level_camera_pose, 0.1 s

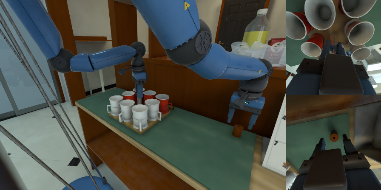R 397 314 449, 9 99 10, 74 0 -67, 59. L -23 258 635, 1 100 0, 29 -1 -96, 25. Base. Camera 393, -1 38 92, 100 2 0
R599579362509599510574500433059 L494564409501600500529499404025 B500500500

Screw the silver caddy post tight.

R599578362 L494565409500600500478500402021
